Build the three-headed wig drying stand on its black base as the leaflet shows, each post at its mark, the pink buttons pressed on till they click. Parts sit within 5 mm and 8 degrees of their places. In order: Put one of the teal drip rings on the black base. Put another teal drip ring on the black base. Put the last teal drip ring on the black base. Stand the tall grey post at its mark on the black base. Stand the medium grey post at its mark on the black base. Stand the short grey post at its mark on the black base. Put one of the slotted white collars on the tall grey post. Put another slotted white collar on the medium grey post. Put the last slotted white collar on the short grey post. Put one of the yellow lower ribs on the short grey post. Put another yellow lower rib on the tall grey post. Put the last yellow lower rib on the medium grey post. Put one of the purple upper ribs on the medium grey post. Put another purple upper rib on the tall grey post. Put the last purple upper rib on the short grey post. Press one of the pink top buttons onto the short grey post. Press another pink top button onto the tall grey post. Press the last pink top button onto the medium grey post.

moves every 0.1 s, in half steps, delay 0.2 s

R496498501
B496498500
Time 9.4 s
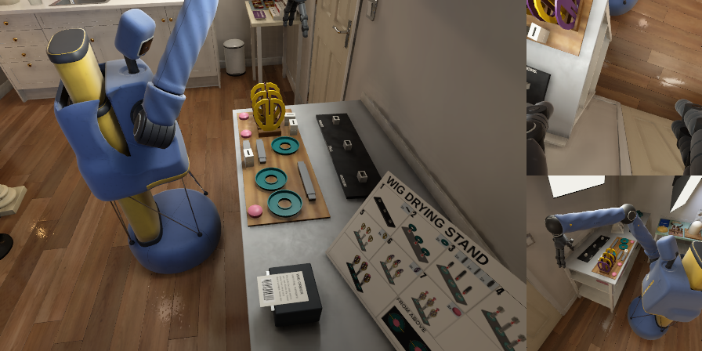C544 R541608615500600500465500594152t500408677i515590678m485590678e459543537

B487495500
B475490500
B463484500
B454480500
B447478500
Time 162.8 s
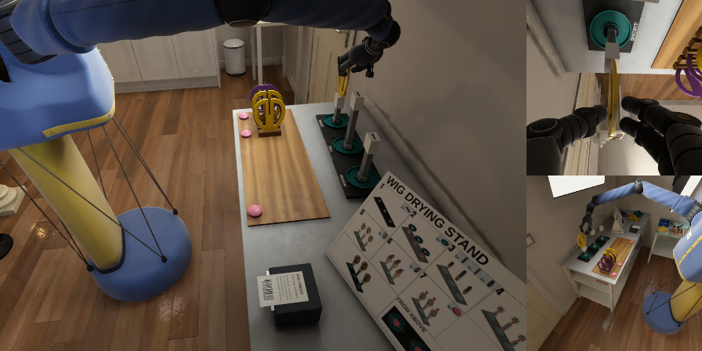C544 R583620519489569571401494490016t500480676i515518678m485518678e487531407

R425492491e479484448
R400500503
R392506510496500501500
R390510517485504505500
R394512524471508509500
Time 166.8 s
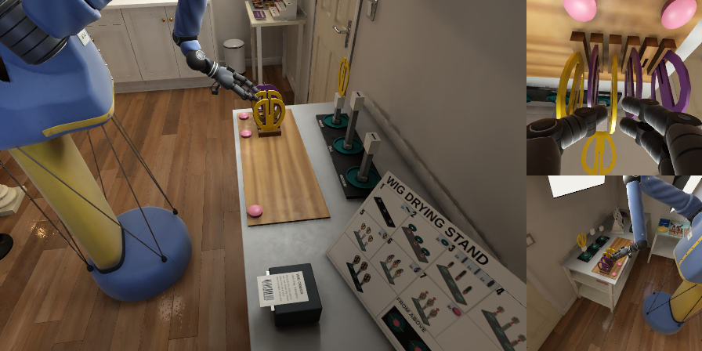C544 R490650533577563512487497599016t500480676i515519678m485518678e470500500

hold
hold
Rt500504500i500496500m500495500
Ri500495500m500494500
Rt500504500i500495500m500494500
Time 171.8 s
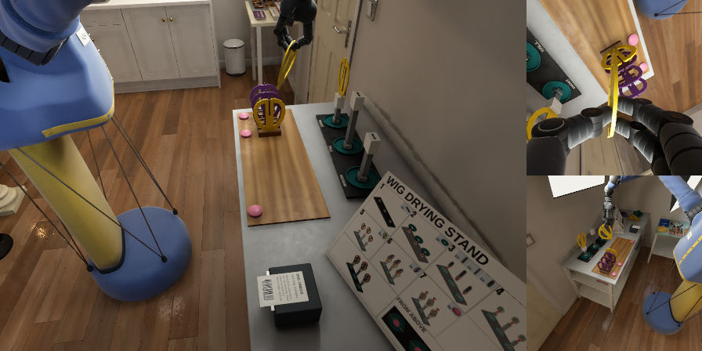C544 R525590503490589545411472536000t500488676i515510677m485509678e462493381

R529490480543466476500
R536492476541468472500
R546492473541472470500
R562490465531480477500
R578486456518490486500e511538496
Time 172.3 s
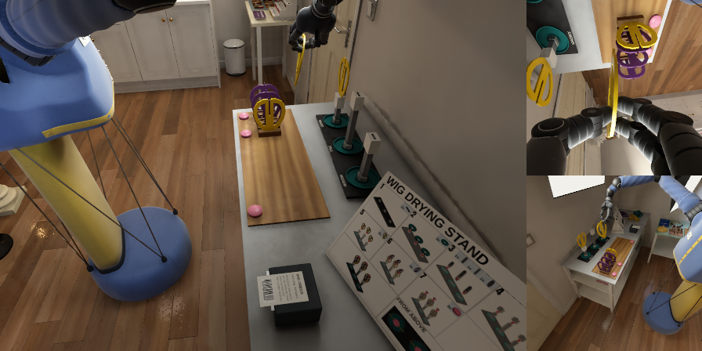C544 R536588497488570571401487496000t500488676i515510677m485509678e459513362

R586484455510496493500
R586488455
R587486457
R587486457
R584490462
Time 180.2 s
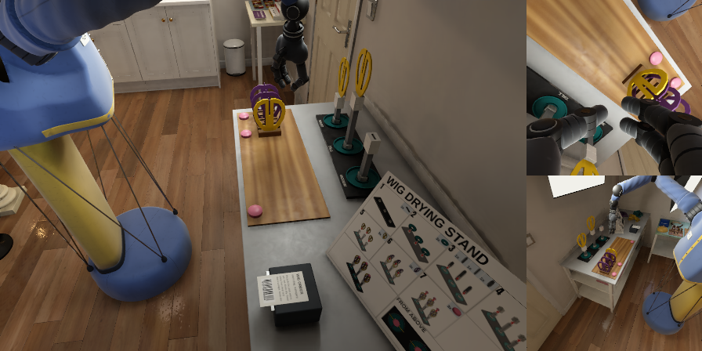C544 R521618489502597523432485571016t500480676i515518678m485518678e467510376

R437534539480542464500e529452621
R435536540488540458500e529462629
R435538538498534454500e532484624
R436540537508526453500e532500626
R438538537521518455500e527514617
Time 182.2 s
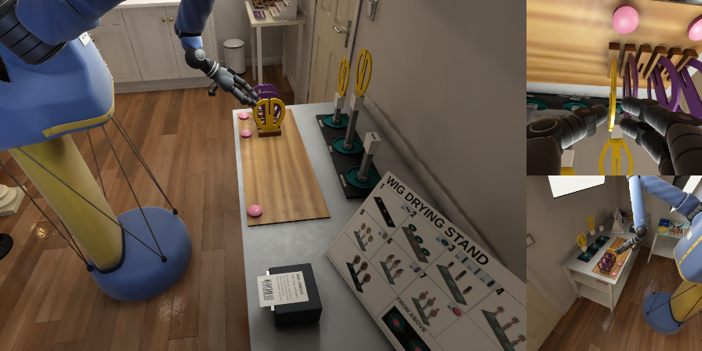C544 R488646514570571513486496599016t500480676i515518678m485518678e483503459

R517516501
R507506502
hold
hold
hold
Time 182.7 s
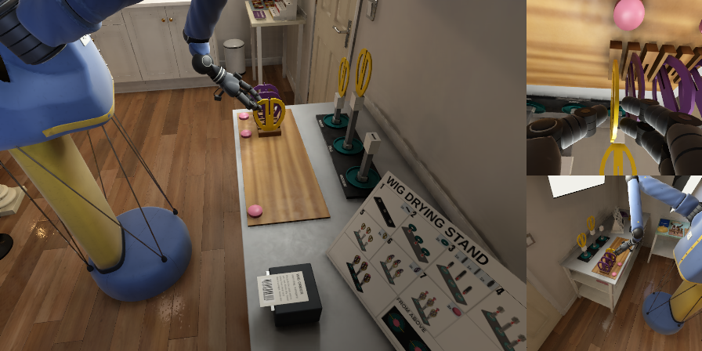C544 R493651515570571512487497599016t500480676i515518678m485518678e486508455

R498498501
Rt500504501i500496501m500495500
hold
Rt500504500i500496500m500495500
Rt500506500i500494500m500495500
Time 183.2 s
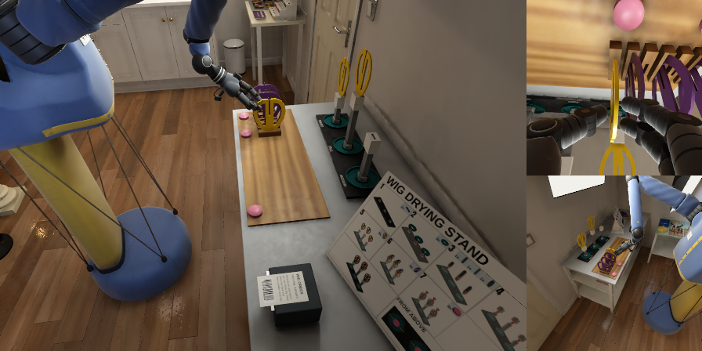C544 R493651515570571512487496599015t500481676i515518678m485518678e486508455

Rt500506500i500494500m500495500
Rt500505500i500495500m500495500
Rt500505498i500496498m500496498
Rt500515492i500489494m500489494
Rt500524487i500481491m500482491
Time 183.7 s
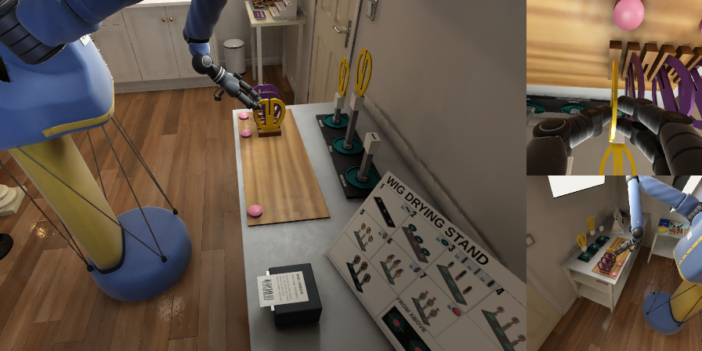C544 R493651515570571512487496599002t500487678i515512679m485511679e486508455

Rt500526485i500479490m500479490
hold
hold
R496494501
R496490501
R497484503
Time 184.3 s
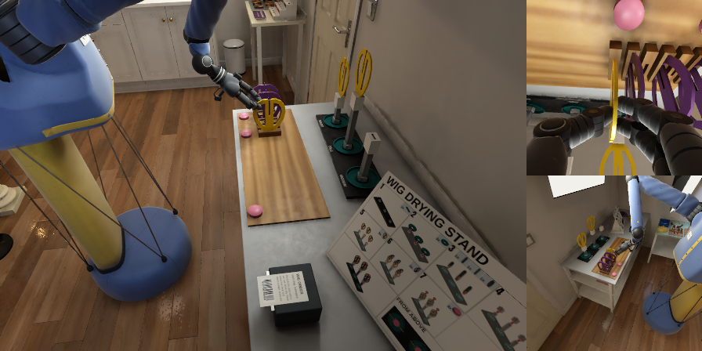C544 R493651515570571512487496599000t500489676i515510678m485510678e486508455

R497478503
R496472501
R496468501e489476487
R496470501
R497474503
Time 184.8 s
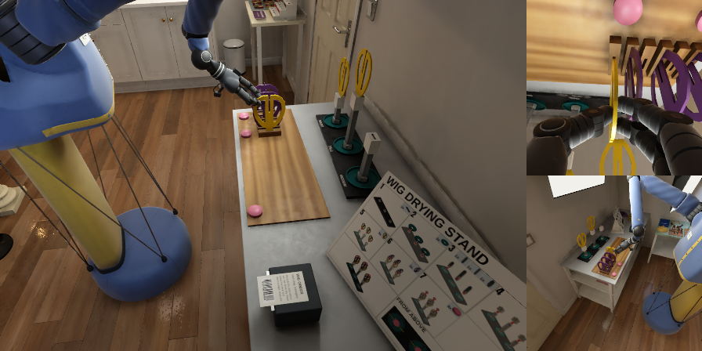C544 R493647515570571512487496599000t500489676i515510678m485510678e485505453

R497480503
hold
hold
hold
R508488493497500499500
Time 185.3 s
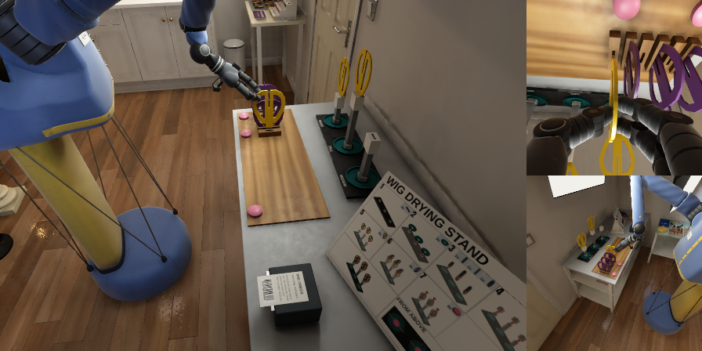C544 R493642515570571512486496599000t500489676i515510678m485510678e482500452

R518480484494502500500
R529474472481502506500
R536472467468500512500
R540472466461500521500e483466459
R543470465455498529500e483466466
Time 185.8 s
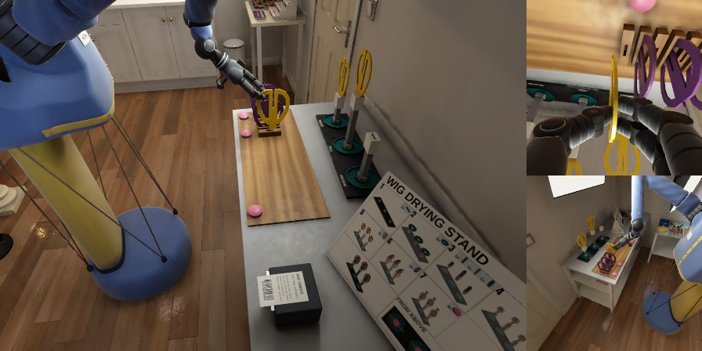C544 R498638510568573505487506599000t500489676i515510678m485510678e481497446

R545468464458492539500e485476448
R547466464465488547500e490486436
R548468461476484550500e491498427
R552468460486478553500e492506425
R552472458496474554500e494514416
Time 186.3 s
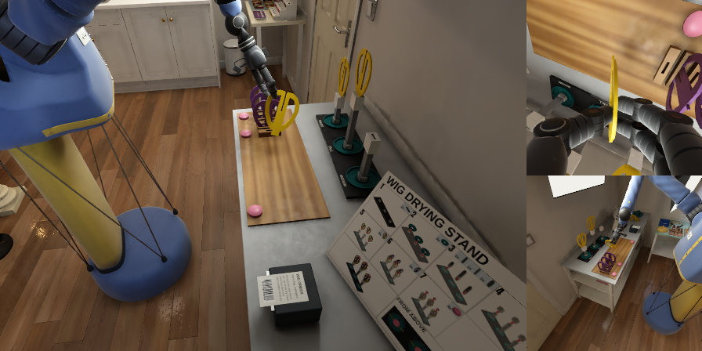C544 R510632500541589480473533590000t500489676i515510678m485510678e477489434

R548470459508470550500e493518414
R545472458518466543500e494532403
R545474458527464538500e500562389
R545478456533462529500e497572387
R545480456539462523500e494578391
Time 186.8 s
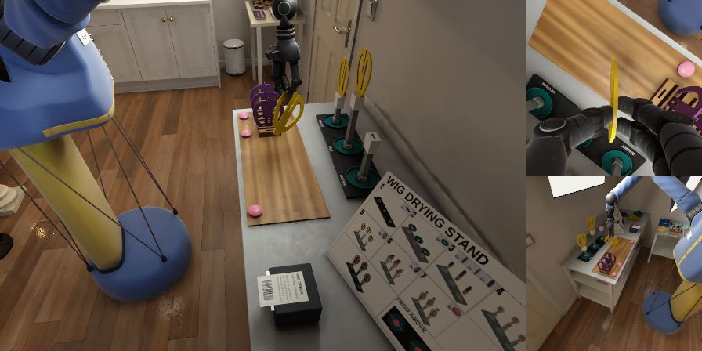C544 R522625488503600491438509578000t500489676i515511678m485510678e474492411

R540480460542462514500e487576395
R536480463544462507500e484582398
R532478462546462500500e478576406
R532480462546464493500e470558413
R533482464546466487500
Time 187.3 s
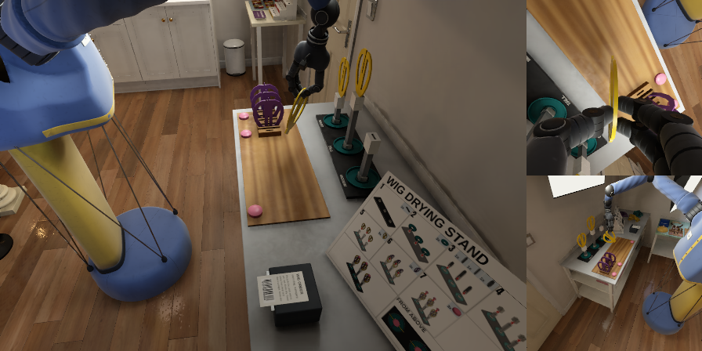C544 R533620478484596525416474547000t500489676i515511678m485510678e471511382

R531484467546466481500
R529484467546468474500
R531482467545472471500
R541478457540474468500
R550474448534478470500
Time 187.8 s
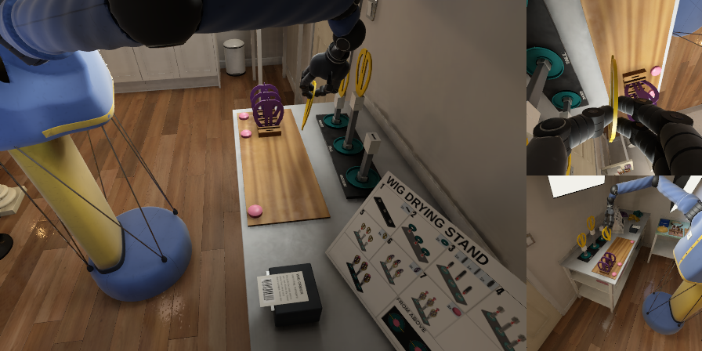C544 R543616469485581557403477507000t500489676i515511678m485510678e462524361

R561468440521488481500e493504490
R567462434510496493500e512486519
R571458435e528492535
R570462435e536490547
R571462435
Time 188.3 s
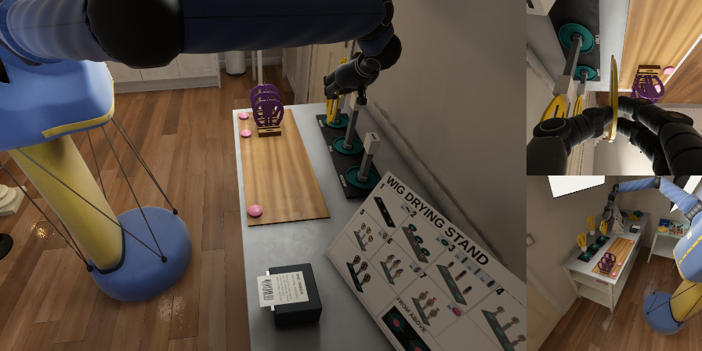C544 R559608453489569572401495490000t500489676i515511678m485510678e457528354

R573462434
R570464437e557476593
R564468444e560482602
R555476455
R543484465
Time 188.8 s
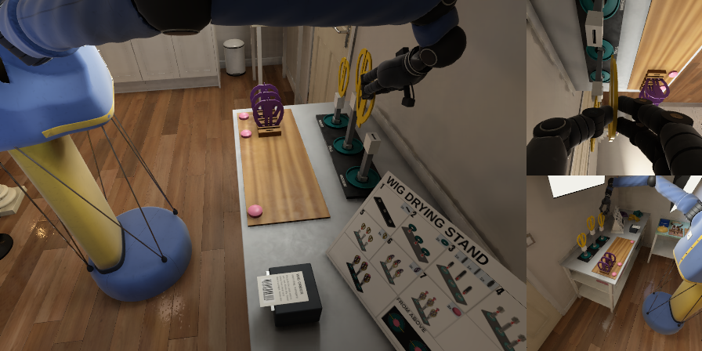C544 R579599435490569572401495490000t500489676i515511678m485510678e467523369

R526494477
R511504488
R503512497
R498514501
R497508503
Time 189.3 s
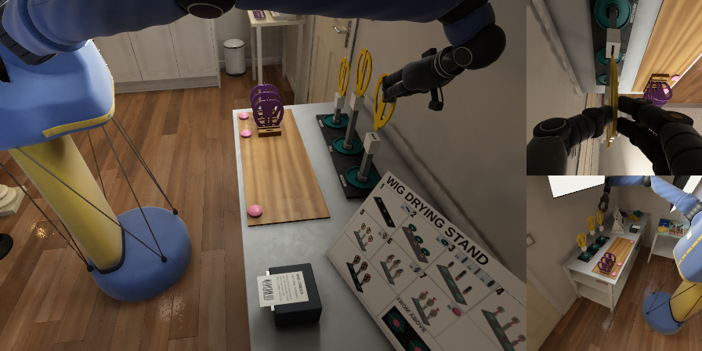C544 R588598427490569572401495490000t500489676i515511678m485510678e475520384

hold
hold
R494496502
hold
hold
Rt500524487i500479490m500478490
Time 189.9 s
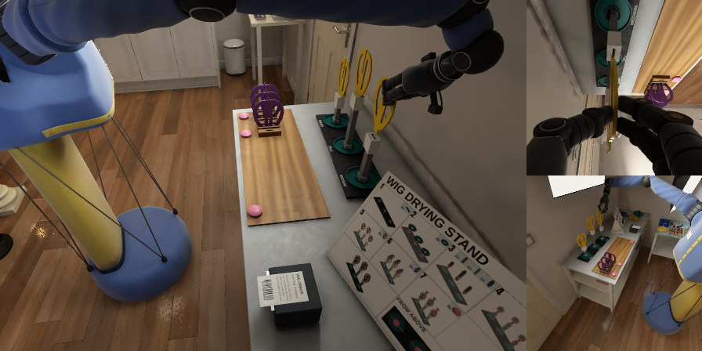C544 R588600427490569571401495491000t500490676i515511678m485510678e476522384

R494498502
hold
R494496502
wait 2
R494500502
R494506500
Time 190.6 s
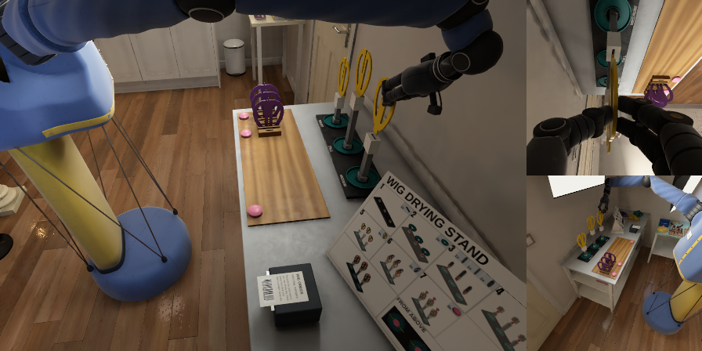C544 R588600427490569571401495491000t500489676i515511678m485510678e476522384

R493508498
R491508499
R492506502
R494504502
R497504503
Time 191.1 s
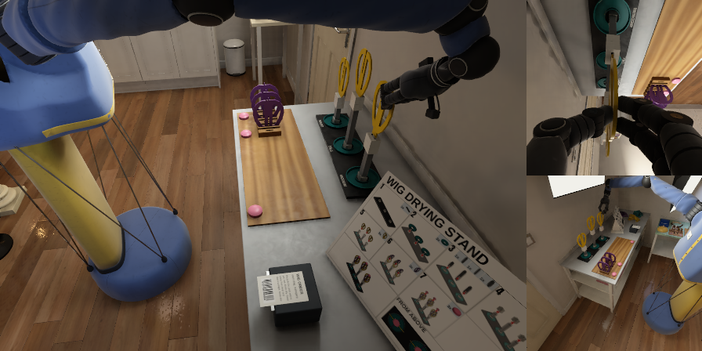C544 R587602426490569571401495491000t500489676i515511678m485510678e475523382

R496506501
hold
hold
hold
hold
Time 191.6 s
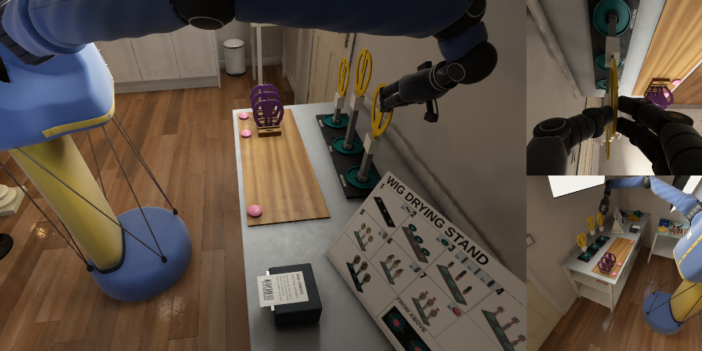C544 R587604426490569571401495491000t500489676i515511678m485510678e475524382

R495506504
R495516504
R496516501
R496512501
R494508502
R494506502
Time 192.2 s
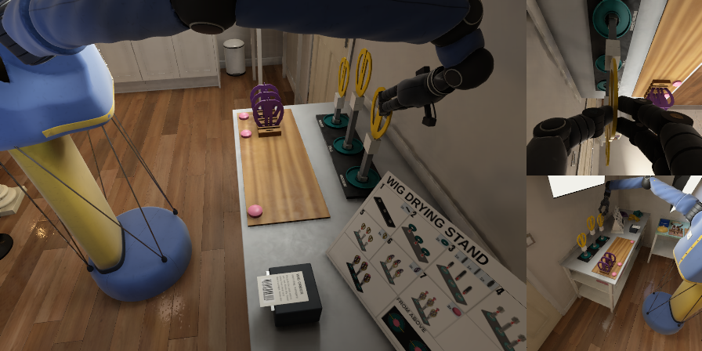C544 R588607427490569571401495491000t500489676i515511678m485510678e476526382

R494502502
R494502502
hold
hold
R497500503t500512494i500489495m500488495
R497498503t500499500i500499500m500499500
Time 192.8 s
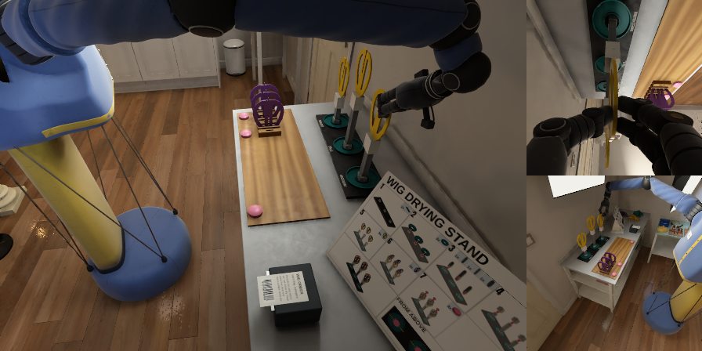C544 R587609427490569572401495491000t500489676i515511678m485510678e476527381

Rt500499500i500501500m500501500
R494498502t500498500i500503500m500503500
Rt500497500i500504500m500504500
R495494504t500492500i500508500m500509500
Rt500492500
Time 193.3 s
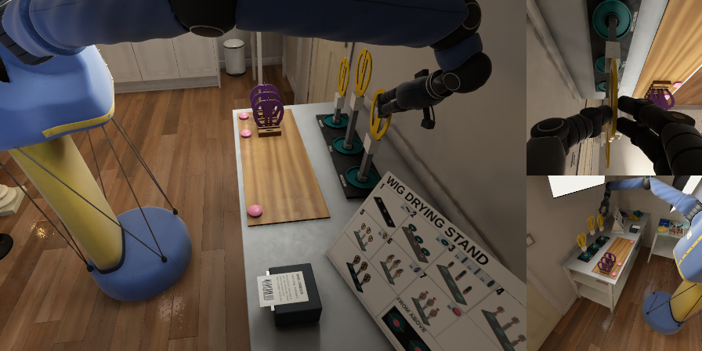C544 R587609427490569571401495491003t500487676i515512678m485512678e476527381

R494494502m500505500
R495490491
R498484480
R501474464
R496466455
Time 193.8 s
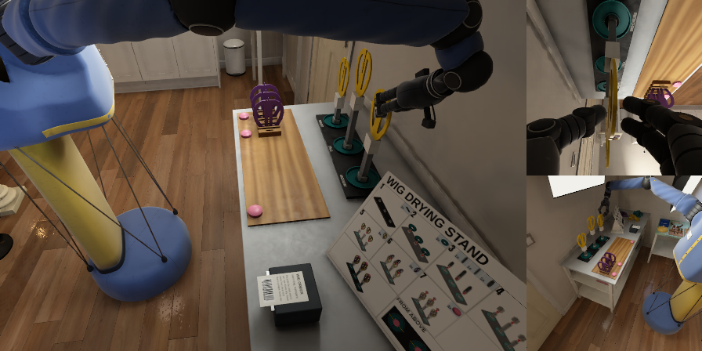C544 R587608425490569571401495491020t500478676i515520678m485520678e475526381

R468464466
R437474489
R418492520e456510422
R412510547e458540421
R416524565e459552425
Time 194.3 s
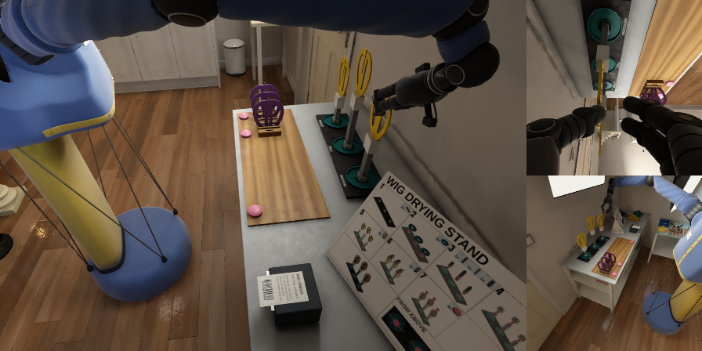C544 R582602418490569571401495491020t500478676i515520678m485520678e470521374

R419526575501498502500e459546433
R420526578
R422526578500498500500
R422528578
R422530578
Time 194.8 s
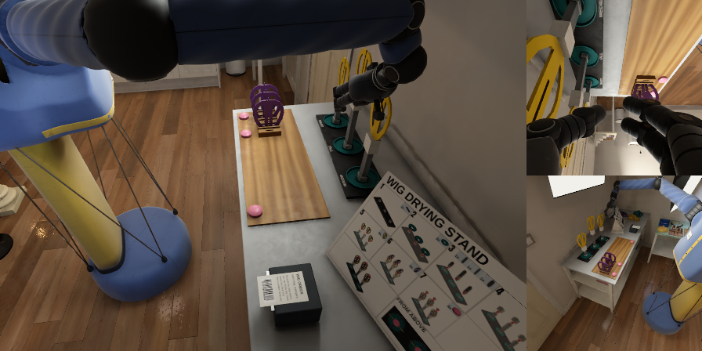C544 R559608436490570571401495490020t500478676i515520678m485520678e456532351

R427530578489500506500
R433530578475500512500e527480531
R441524578459502517500
R444520568449504518500
R448518561444506514500e567428604
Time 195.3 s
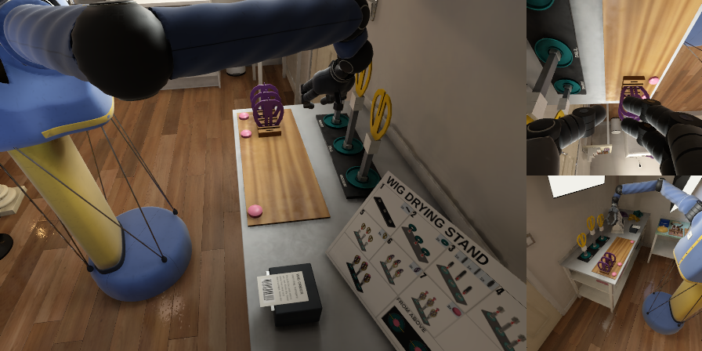C544 R542616454487575564401490491020t500478676i515520678m485520678e453536347

R449518556440510509500e565422616
R448518555440516503500e558432616
R448520555442518498500
R451520556444522489500
R452522560448524481500e547454632
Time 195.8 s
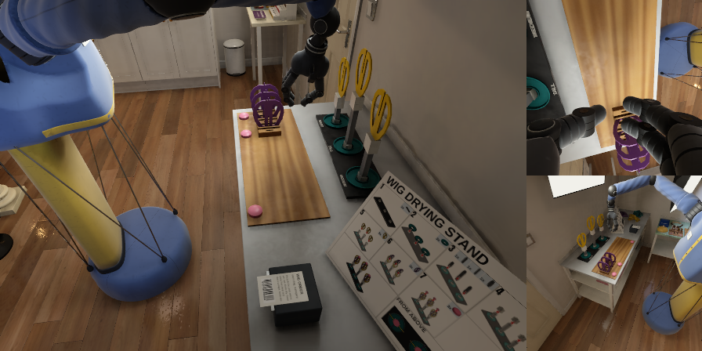C544 R527623470482597518403480511020t500478676i515520678m485520678e468518372

R450522558453526473500e536448631
R447520557460528467500e530454631
R446520553468528460500e519448630
R449522550478528457500e513454630
R450520548487528454500e502450630
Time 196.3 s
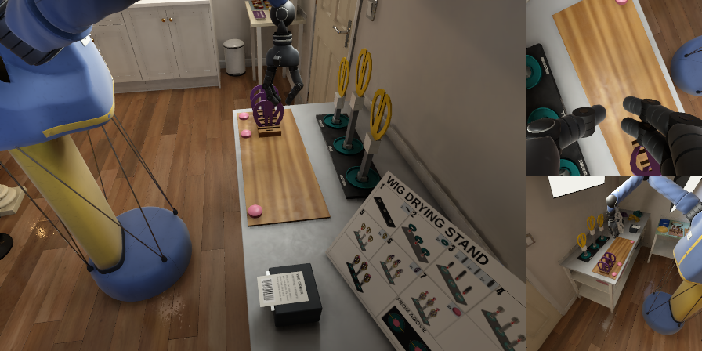C544 R515629484504598478408512538020t500478676i515520678m485520678e478505405

R452522545495526451500e500464624
R453520544505526450500e503486606
R454522546514526451500e507504599
R455520544523524453500e494488605
R457520541529522455500e488486607
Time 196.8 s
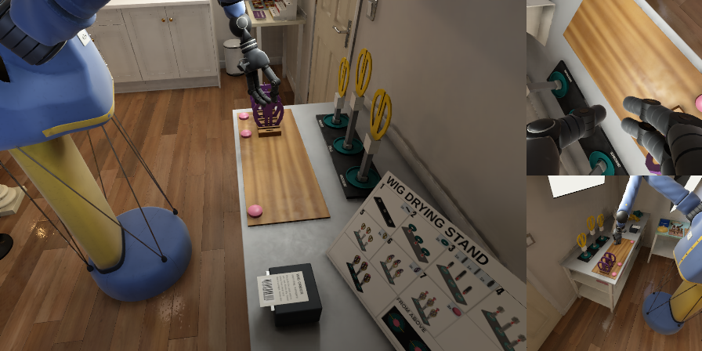C544 R504636496538587467435550557020t500478676i515520678m485520678e479494438

R460518538537520459500e494502584
R462518538543518463500e494508578
R465518534547516470500e488502573
R466518532551516475500e494510559
R467518534555516482500e505528536
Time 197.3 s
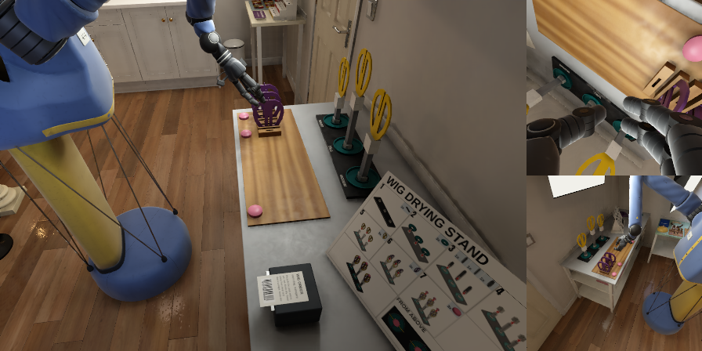C544 R495641507564575483468546583020t500478676i515520678m485520678e477492466

R466518536555514487500
R465520541548510493500
R462524544541508497500
R471522539527504500500
R481518531513502500500
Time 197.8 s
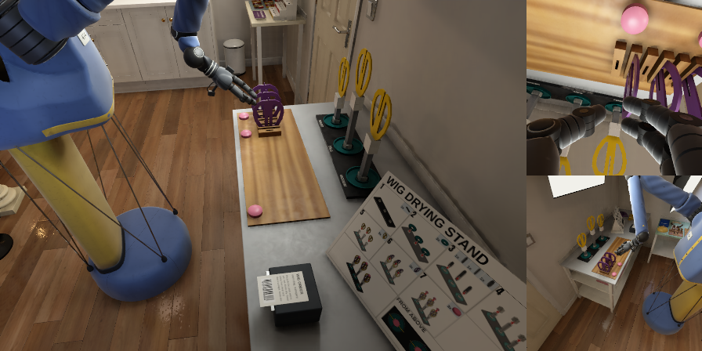C544 R487647517573568508484506599020t500478676i515520678m485520678e477498480

R495514518
R504512507502500499500
R507506502
hold
hold
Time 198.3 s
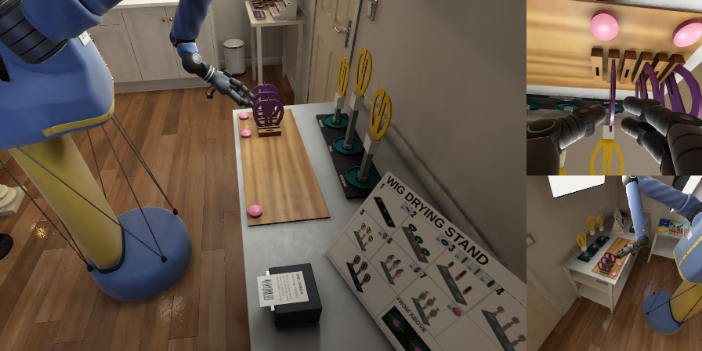C544 R485652523573567513486496599020t500478676i515520678m485520678e478505486

hold
R507506502e505506488
R518514503499502498500e512512484
R525518505
R525518505
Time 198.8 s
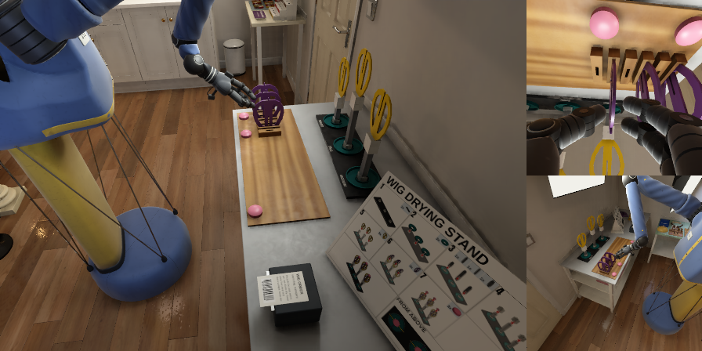C544 R487653523573567513486497599020t500478676i515520678m485520678e479505485

R518516503
R511510503
hold
hold
R496498501
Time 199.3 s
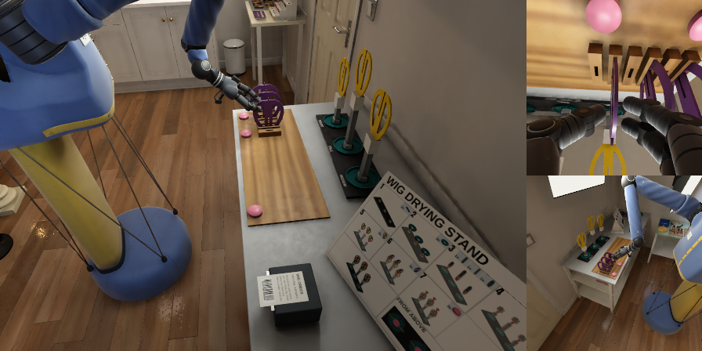C544 R492657524574566512487497599020t500478676i515520678m485520678e482510481

hold
hold
hold
Rt500504500i500495500m500495500
hold
Rt500504500i500495500m500495500
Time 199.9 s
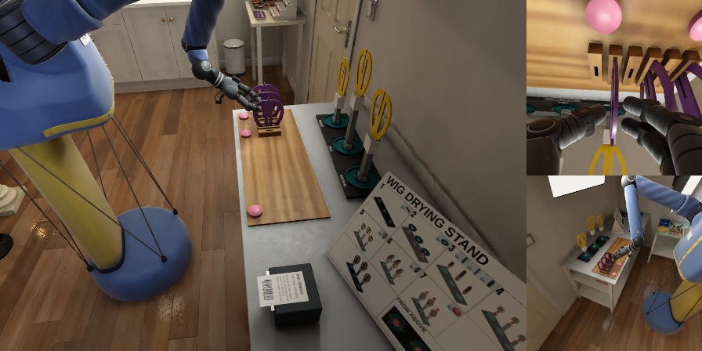C544 R492657524574566512487497599020t500478676i515520678m485520678e482510481

Rt500504500i500495500m500494500
Rt500504500i500495500m500495500
Rt500504501i500495500m500494500
Rt500504501i500495500m500494500
Rt500502500i500495500
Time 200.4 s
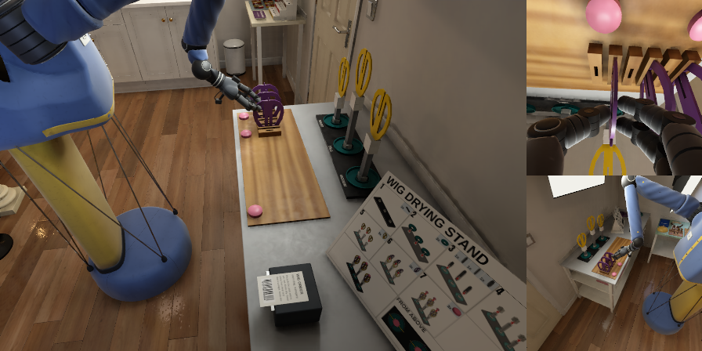C544 R492657524574566512487497599006t500484676i515513678m485513678e482510481

Rt500509495i500493496m500493496
Rt500519489i500486492m500486492
R499494503t500527484i500481489m500480489
R497490503t500525486i500481491m500481490
R496482501
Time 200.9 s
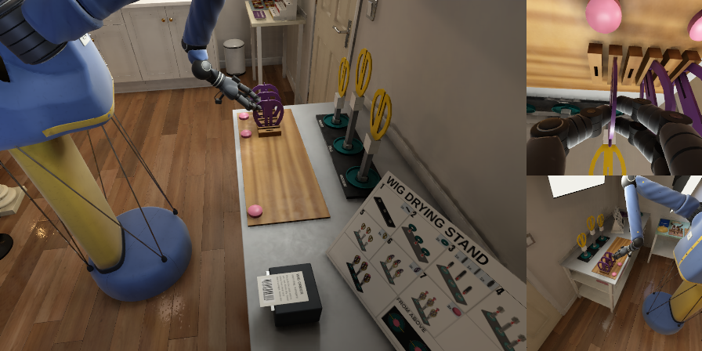C544 R492657524574566512487497599000t500487676i515509677m485509677e482510481

R496476501
R496470501
R496468501
R497470499e495474478
R497472499
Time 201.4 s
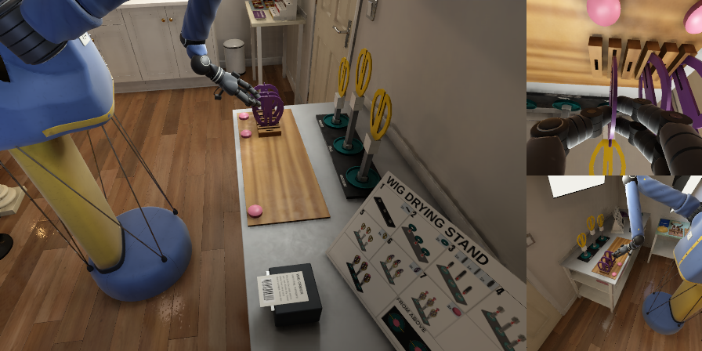C544 R492652524574566512486497599000t500488675i515509677m485509677e481506479

R496480501
R496490501
hold
hold
hold
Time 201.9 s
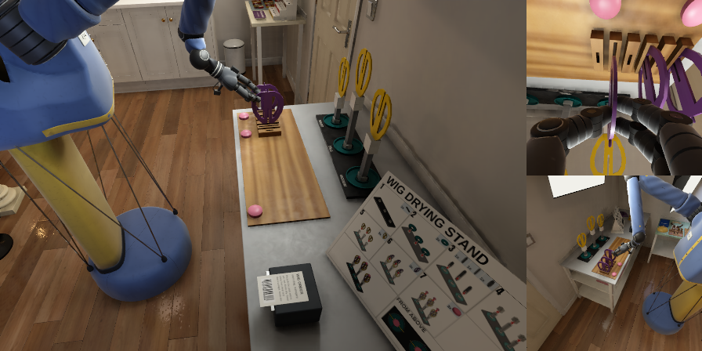C544 R492648524574566512487497599000t500488675i515509677m485509677e479501476

R499478498
R504460494
R512446484
R522442472e496456404
R536430461e491452375
R544424454e488456353
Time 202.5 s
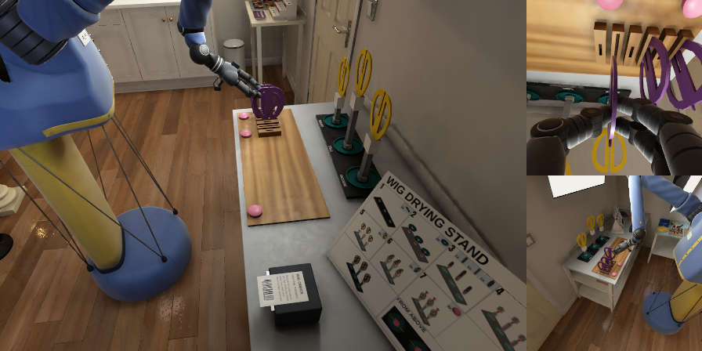C544 R494641522574566512487497599000t500488675i515509677m485509677e478496469

R550426448e484466339
R554428447500502500500
R556430444
R557430444
R557432442e461500348
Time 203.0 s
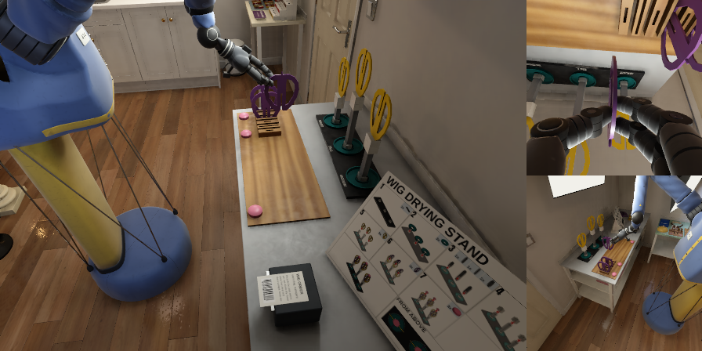C544 R507623509574566512487497599000t500488675i515509677m485509677e474483433

R556432440e456502363
R556432440
R558436439499502498500
R561436440e457522392
R561438440e459528400
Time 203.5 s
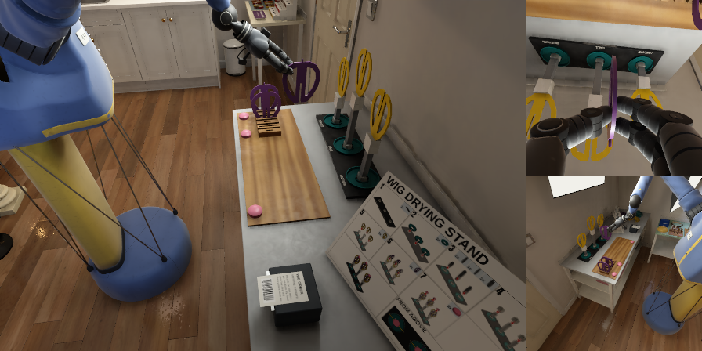C544 R523605493574567511488497599000t500488675i515509677m485509677e462482396

R559440441e470560394
R559442441499502498500e484594392
R560444439e491610402
R564440437e489602415
R561440436501502497500e481572435
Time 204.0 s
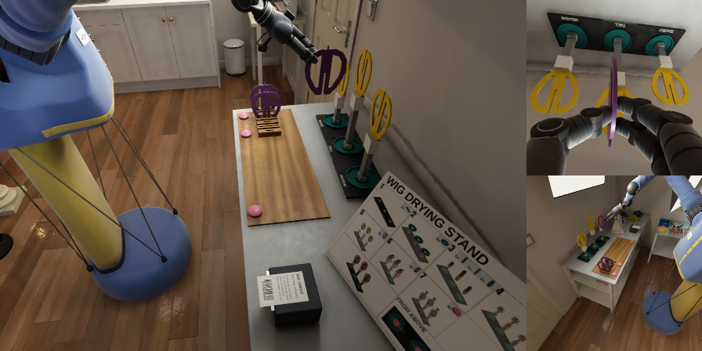C544 R538591478574566511488497599000t500488675i515509677m485509677e453494368

R559442437
R561442436499502498500
R564442433
R563450434499502498500e481516473
R557460437e485512480
